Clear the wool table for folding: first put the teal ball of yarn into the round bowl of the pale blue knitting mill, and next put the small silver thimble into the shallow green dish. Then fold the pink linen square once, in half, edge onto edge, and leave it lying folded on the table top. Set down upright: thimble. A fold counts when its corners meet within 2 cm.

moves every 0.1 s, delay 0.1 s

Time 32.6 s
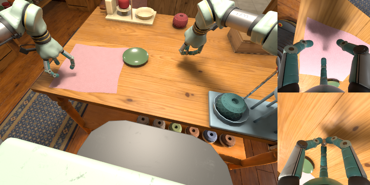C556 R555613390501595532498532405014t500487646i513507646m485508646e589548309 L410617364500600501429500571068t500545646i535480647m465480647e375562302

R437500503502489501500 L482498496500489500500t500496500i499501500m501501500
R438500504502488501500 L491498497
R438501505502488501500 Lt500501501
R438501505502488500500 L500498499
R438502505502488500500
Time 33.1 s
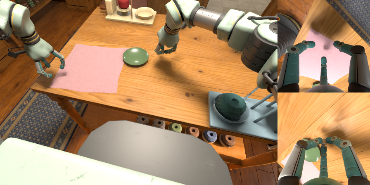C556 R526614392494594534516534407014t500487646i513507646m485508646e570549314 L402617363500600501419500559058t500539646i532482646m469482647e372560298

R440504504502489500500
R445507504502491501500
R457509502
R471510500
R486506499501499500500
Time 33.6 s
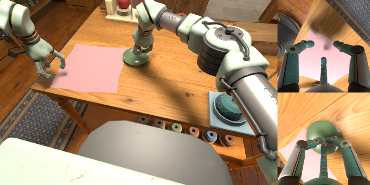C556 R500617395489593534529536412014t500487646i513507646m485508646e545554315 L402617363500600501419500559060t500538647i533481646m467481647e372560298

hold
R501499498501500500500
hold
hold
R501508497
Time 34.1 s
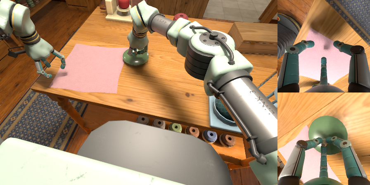C556 R496619395488593535530537412014t500487646i513507646m485508646e540555314 L402617363500600501419500559060t500538647i533481646m467481647e372560299

R501516498
R501519498
R501513498
R501508497
R502505497
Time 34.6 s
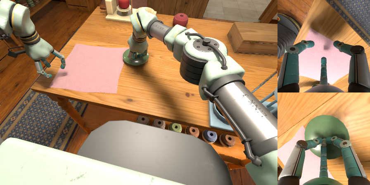C556 R495625395488593535530537412014t500487646i513507646m485508646e537559314 L402617363500600501419500559060t500538647i533481646m467481647e372560298

R502503497
hold
hold
hold
hold
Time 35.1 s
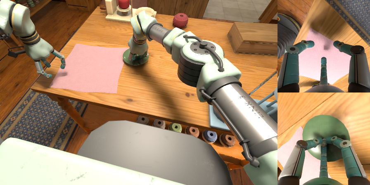C556 R496627396488593535530537412014t500487646i513507646m485508646e537561313 L402617363500600501419500559060t500538647i533481646m467481647e372560299

Rt500503499i493498497m507497497
R502498495
hold
R503498495
hold
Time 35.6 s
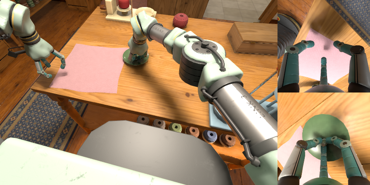C556 R496627395488593535530537412014t500487646i513507646m485508646e538561314 L402617363500600501419500559060t500538647i533481646m467481647e372560299

hold
hold
Rt500503499i495498498m505498498
Rt500501499i498499499m502499499
Rt500499500i501500500m499500500
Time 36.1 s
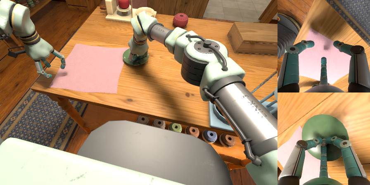C556 R496627395489593535530537412014t500487646i513508646m485508646e539560314 L402617363500600501419500559060t500538647i533481646m467481647e372560299

Rt500498500i502501500m498501500
Rt500497500i503502500m497502500
Rt500496500i504503500m496503500
Rt500487500i510506500m490507500
Rt500481500i516510500m483510500
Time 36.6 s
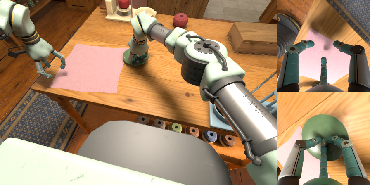C556 R496627395488593535530537412021t500483646i516509646m482510646e539560314 L402617363500600501419500559060t500538647i533481646m467481647e372560298

Ri517510500m481511501
Ri515509500m483510501
Ri512507500m487509501
Rm490508501
Ri505504501m492507501
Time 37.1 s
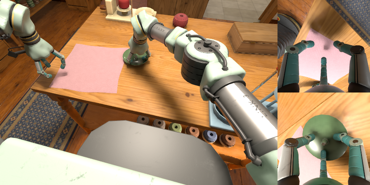C556 R496626395488593535530537412060t500464647i534519645m465519645e539560314 L402617363500600501419500559060t500538647i533481646m467481647e372560299

hold
R501500496i502502501m494506501
R501490495i501502502m495506502
R501478493i500501502m496505502
R499468490i497498501m499502501
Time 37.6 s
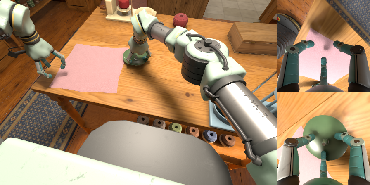C556 R496625395488593535530537412066t500464647i537521646m461522646e539559314 L402617363500600501419500559060t500538647i533481646m467481647e372560299

R498467487500502500500i495497500m507495500
R495476485498508501500i495497499m509493499
R494487486496514502500m508494499
R491496485495519503500
R489499483495521503500
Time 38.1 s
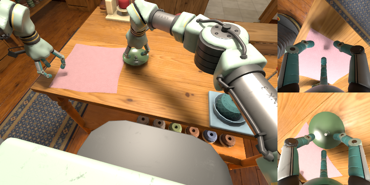C556 R494614390490593534522535409058t500464647i532519647m466519647e544551315 L402617363500600501419500559060t500538647i533481646m467481647e372560299

R487500481495522502500m501499500
R487500479494522502500
R486500478494522503500
R487500479494522503500
R486500479495522503500
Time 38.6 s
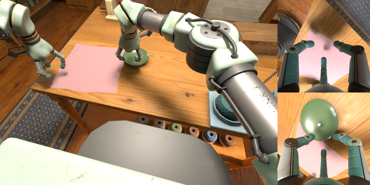C556 R489615382497596528488527405056t500464647i531518647m468518646e539550315 L402617363500600501419500559060t500538647i533481646m467481647e372560299

R487500479495522502500
R487500479495521503500
R487501479495521503500e483509496 Le501501502
R489501481495519503500e487518496
R493501485496513502500e489519497
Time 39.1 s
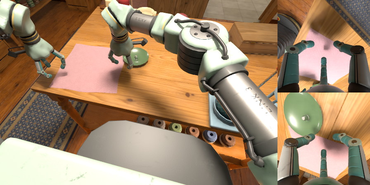C556 R482616374501598520455519413056t500464647i531518647m469518646e533550313 L402617363500600501419500559060t500538647i533481646m467481647e372560299

hold
R501498497500502500500
hold
R501498498
hold
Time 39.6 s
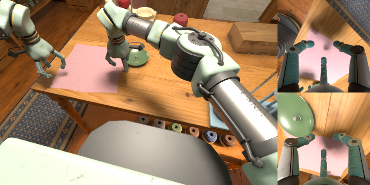C556 R480616370502599517444515418056t500464647i531518647m469518646e532555313 L402617363500600501419500559060t500538647i533481646m467481647e372560299

hold
hold
hold
R502498499
hold
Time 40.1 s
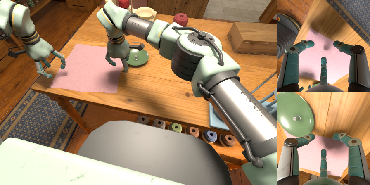C556 R480616370502599517444515418056t500464647i531518647m469518646e532555313 L402617363500600501419500559060t500538647i533481646m467481647e372560299

hold
hold
R499499495499503501500
R496499492498507503500
R493499487497512505500
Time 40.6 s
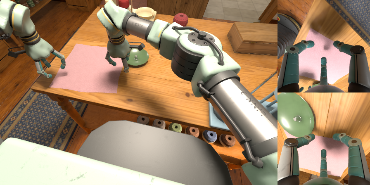C556 R480616370502599517444515419056t500464647i531518647m469518646e532554313 L402617363500600501419500559060t500538647i533481646m467481647e372560299

R492499485496515506500
R491499483495516506500
R490499483495517507500
R490499482495517507500
R490499483495517507500
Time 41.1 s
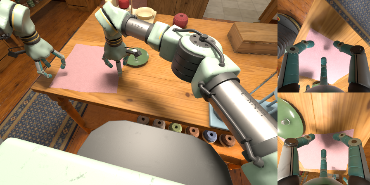C556 R476616364496599510426504433056t500464647i531518647m469518646e533556313 L402617363500600501419500559060t500538647i533481646m467481647e372560299

R491499483495517506500
R491499484496516506500
R493499486497514505500
R495499489497510504500
R497498493498506503500
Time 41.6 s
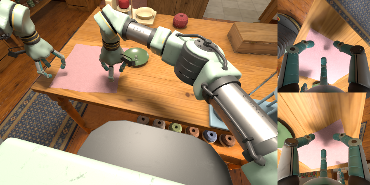C556 R471617357489599506411492454056t500464647i531518647m469518646e536560313 L402617363500600501419500559060t500538647i533481646m467481647e372560299

hold
hold
hold
Lt500489500i511493500m508505500
Lt500485502i519489501m509505502
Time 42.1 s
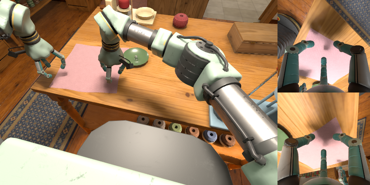C556 R470617356486599504409489459056t500464647i531518647m469518646e536561313 L402617363500600501419500559060t500538647i533481646m467481647e372560299

Lt500485501i519489500m509505502
Lt500486499i516490499m511506500
Li513493499m512507498
Lt500494499i510494500
Li507496500
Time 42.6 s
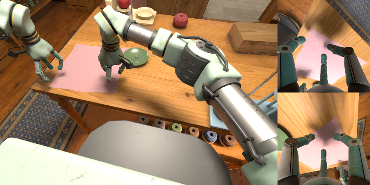C556 R470617356486599504409489459056t500464647i531518647m469518646e536561313 L402617363500600501419500559053t500518647i556468647m481489648e372560299

R501499498
hold
hold
hold
hold
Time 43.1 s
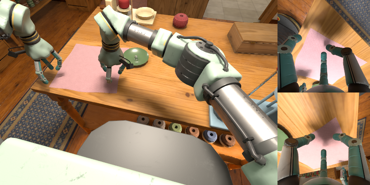C556 R470617356486599504409489459056t500464647i531518647m469518646e536561313 L402617363500600501419500559053t500515647i563464647m486492647e372560299

hold
hold
L502498499
hold
hold
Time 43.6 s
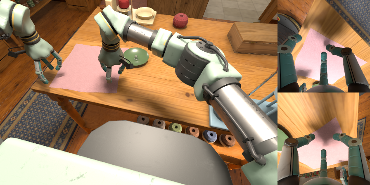C556 R470617356486599504409489459056t500464647i531518647m469518646e537561313 L402617363500600501419500559053t500515647i563464647m486492647e372560299

hold
Rt500510500i511506500m509495500
Rt500515501i520511501m509495502
Rt500515501i520511501m509495502
Rt500512500i518510499m510494500
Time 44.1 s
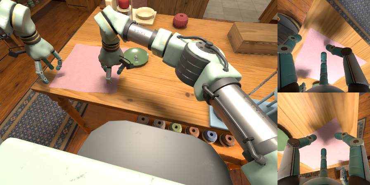C556 R470617356486599504409489459053t500472647i540523647m474515647e536561313 L402617363500600501419500559053t500515647i563464647m486492647e373560299

Ri514508498m511494498
Ri511507499
hold
Rm502499500
hold
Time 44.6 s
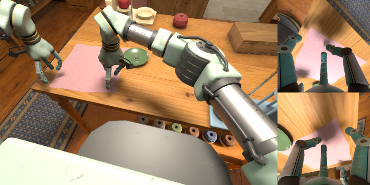C556 R470617356486599504409489459053t500484647i562536647m486508646e536561313 L402617363500600501419500559053t500515647i563464647m486492647e373560299

hold
R500509499 L501509498500499500500
R498520499 L502520497
R498527499 L502526497
R499524499 L502524498
